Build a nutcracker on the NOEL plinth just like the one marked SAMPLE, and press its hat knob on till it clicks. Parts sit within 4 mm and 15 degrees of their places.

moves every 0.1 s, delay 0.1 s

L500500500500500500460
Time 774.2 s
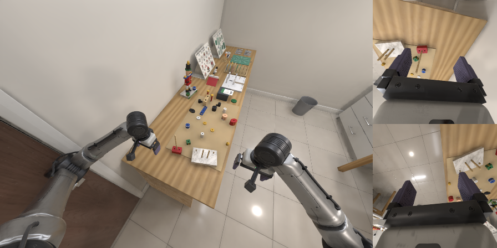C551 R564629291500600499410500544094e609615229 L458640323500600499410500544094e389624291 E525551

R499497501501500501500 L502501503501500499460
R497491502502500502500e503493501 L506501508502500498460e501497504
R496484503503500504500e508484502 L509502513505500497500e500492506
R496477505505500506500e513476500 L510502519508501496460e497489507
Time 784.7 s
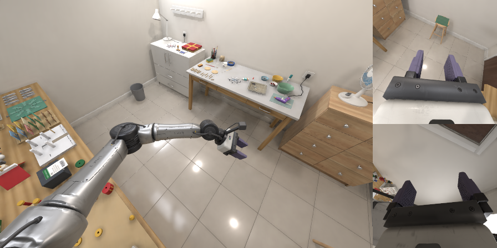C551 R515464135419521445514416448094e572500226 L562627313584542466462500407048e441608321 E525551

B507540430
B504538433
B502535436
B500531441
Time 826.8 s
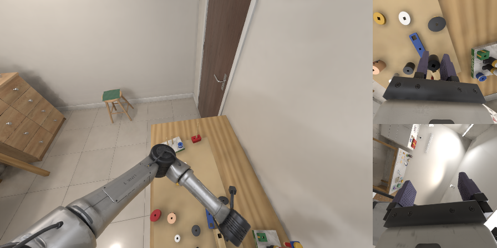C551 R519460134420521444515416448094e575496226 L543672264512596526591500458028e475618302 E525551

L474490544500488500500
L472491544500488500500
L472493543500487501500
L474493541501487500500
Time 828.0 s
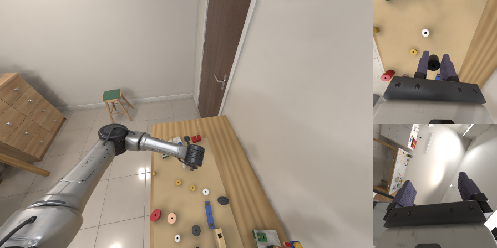C551 R519460134420521444515416448094e575496226 L506662320496596527599500514028e429605318 E525551

L470491543501488500500e475486502
L471492543501488500500e477487501
L472493542500488500500e482489500
L474494542500487500500
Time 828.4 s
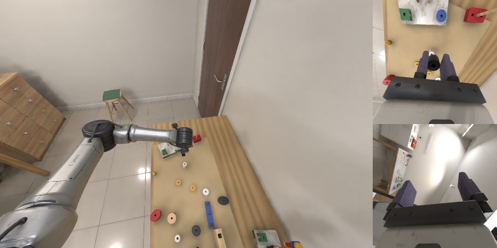C551 R519460134420521444515416448094e575496226 L493659340491596527595501532028e418600319 E525551

L475495542500488500500
L474497541501488500500
L476502535501489500500
L480508528500491500500
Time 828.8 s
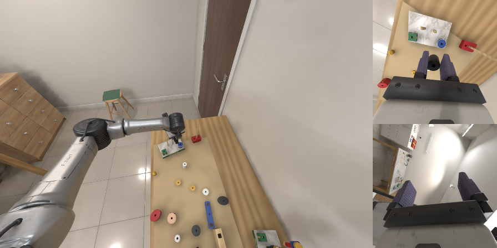C551 R519460134420521444515416448094e575496226 L482657358486596525587500549028e413597319 E525551

L486512518500493500500
L492512510501495500500
L497509504501497500500
L499505501
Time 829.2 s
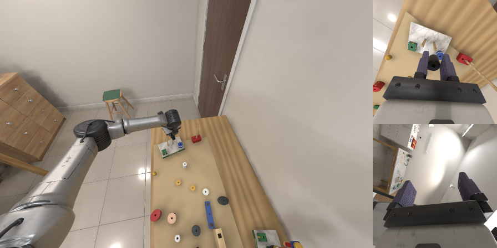C551 R519460134420521444515416448094e575496226 L476662365484596523582500557028e412599318 E525551

L500502501
hold
L500500500
hold
hold
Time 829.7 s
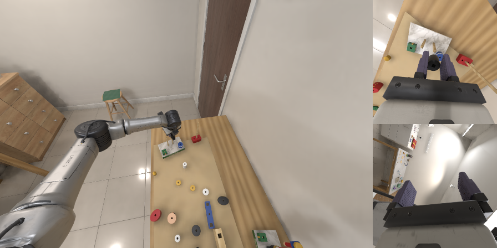C551 R519460134420521444515416448094e575496226 L476663365484596523582500558028e413599318 E525551

L499500502
L498499505
L497499507
L497501507
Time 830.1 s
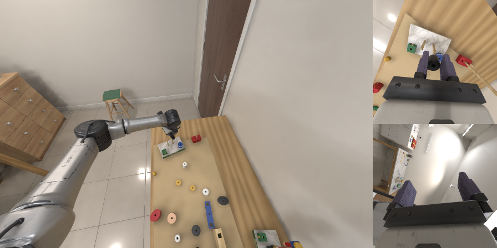C551 R519460134420521444515416448094e575496226 L476663367484596523582500558028e413599318 E525551

L498502506500501500500
L498502504
L499502503
L499503501
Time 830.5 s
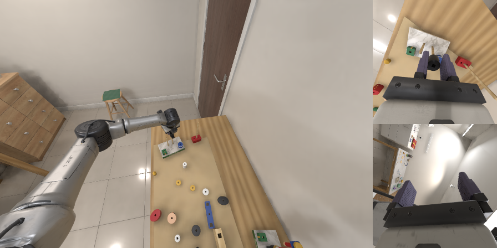C551 R519460134420521444515416448094e575496226 L474663369484596523582500557028e413599318 E525551

L500504500
L500505499
L500505499
L500506500
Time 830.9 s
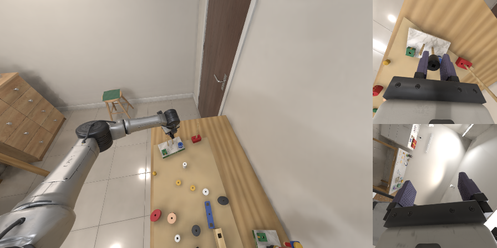C551 R519460134420521444515416448094e575496226 L474665369484596523582500557028e413600318 E525551

hold
hold
hold
L501504500499500500508
L501508500500500500500
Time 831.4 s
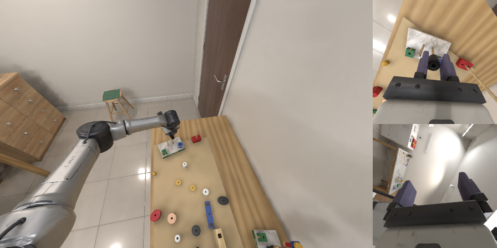C551 R519460134420521444515416448094e575496226 L474666369484596523582500557028e414601318 E525551

L501509500504500502500
L500508500507500504500
L500508500510500507500
L500509500512500508500
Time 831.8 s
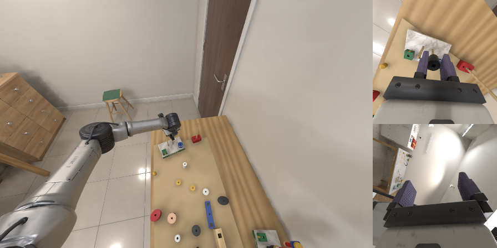C551 R519460134420521444515416448094e575496226 L474670369481594528582500557028e415602317 E525551

L500509499512500509500
L500509499512500509500
L501510499512500508500e511506500
L501509499512500508500e512505500
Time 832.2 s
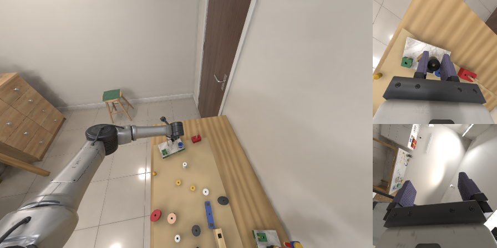C551 R519460134420521444515416448094e575496226 L474674369469584544582501557028e419605317 E525551

L501508499512500509500e513507499
L501509499512500509500e514509498
L501510499511500507500e513508498
L500509499508500506500e513504500
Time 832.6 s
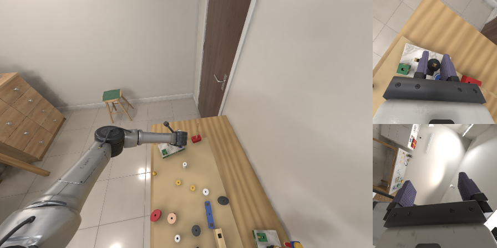C551 R519460134420521444515416448094e575496226 L474678369459570559582501557028e424608317 E525551

L500511500504500503500e511501500
L500513500e509501500
L500516500e510501500
L500517500e511502500
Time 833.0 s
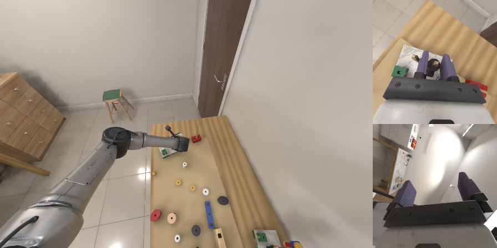C551 R519460134420521444515416448094e575496226 L474683369455563564582500557028e429609317 E525551

L500516501500500500500e510503499
L500513501
L500508500
L500505500
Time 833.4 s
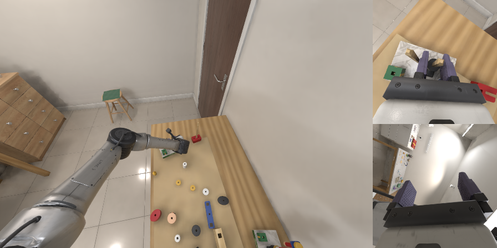C551 R519460134420521444515416448094e575496226 L474689369455563564582500557028e434611316 E525551

hold
hold
hold
L500500500500500500514
L500500500500500500505
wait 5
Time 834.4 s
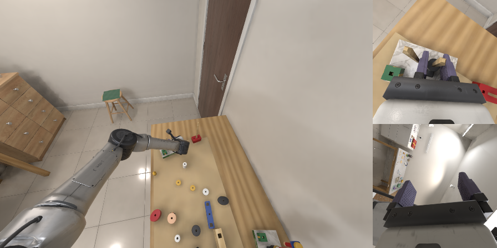C551 R519460134420521444515416448094e575496226 L474691369455563564582500557028e434611316 E525551

hold
hold
hold
L501498498
L504496493
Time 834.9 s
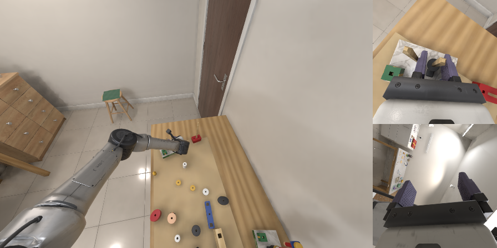C551 R519460134420521444515416448094e575496226 L474691369455563564582500557033e434611316 E525551

L507493487
L510490480
L511488473498500498514
L512487466495501496500
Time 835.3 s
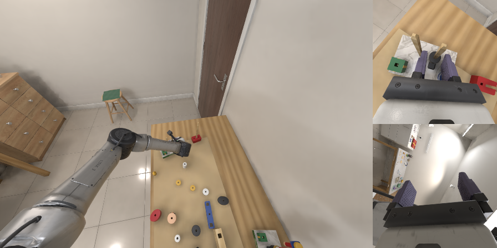C551 R519460134420521444515416448094e575496226 L477688363455563564582500557033e433610316 E525551

L513485459492501495500
L514483452491500495500
L514483449491500495500e494495502
L514485447491501494500
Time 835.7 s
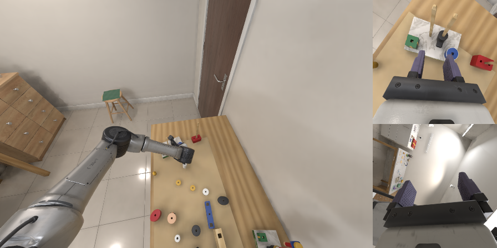C551 R519460134420521444515416448094e575496226 L483681346461572558583500556047e429608317 E525551

L513487449491501494500
L513487450491500495500
L512487454492500495500
L511488459492501495500
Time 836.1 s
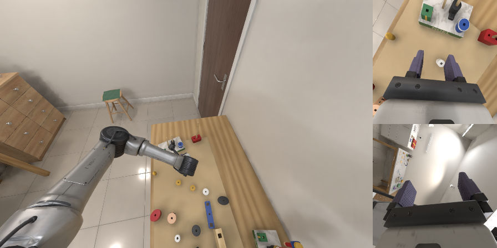C551 R519460134420521444515416448094e575496226 L489674323468582548584500555047e428608317 E525551

L509491465493501496500
L507494473495500497500e507502499
L505496481496500498500e507501499
L503497488
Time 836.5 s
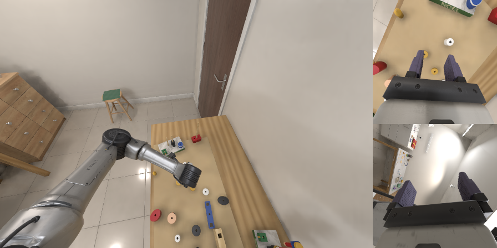C551 R519460134420521444515416448094e575496226 L493670308474588540584500554047e429610316 E525551

L502499493
hold
L500500500
hold
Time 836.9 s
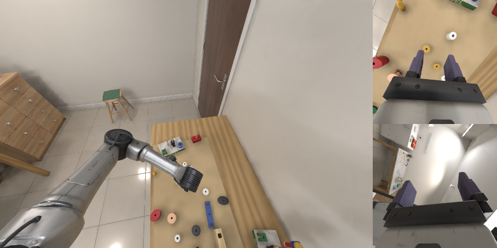C551 R519460134420521444515416448094e575496226 L494669304475589539584500554047e431611316 E525551

hold
B497497500
B487490501
B473482502
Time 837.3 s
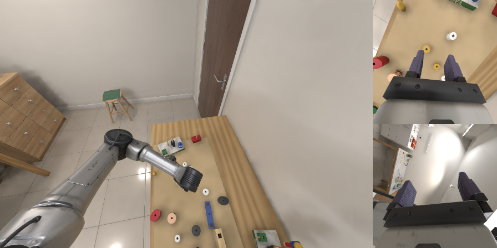C551 R519460133420521444515416448094e575496226 L494669304475589539584500554047e431611315 E525551

B463475503
L500501496 B460472503
B465475503
B475483502
